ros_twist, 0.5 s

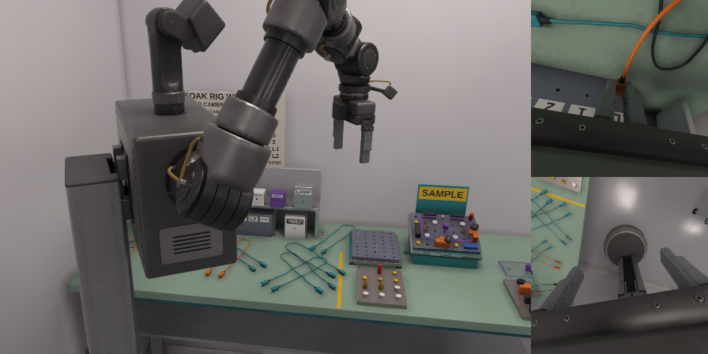R 456 -28 559, 0 0 -100, 0 -100 0, 110. L 177 827 53, 21 36 -91, -86 50 0, 12. Base. Camera -119 -993 883, 33 88 -33, 94 -35 0

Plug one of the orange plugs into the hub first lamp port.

right_twist: {linear: {x: 0.000, y: 0.000, z: 0.000}, angular: {x: 0.00, y: 0.00, z: 0.00}}
right_gripper: {position: 0.110}
left_twist: {linear: {x: 0.016, y: 0.027, z: 0.000}, angular: {x: 0.00, y: 0.00, z: 0.00}}
left_gripper: {position: 0.000}
cmd_vel: {linear: {x: 0.000, y: 0.000}, angular: {z: 0.000}}
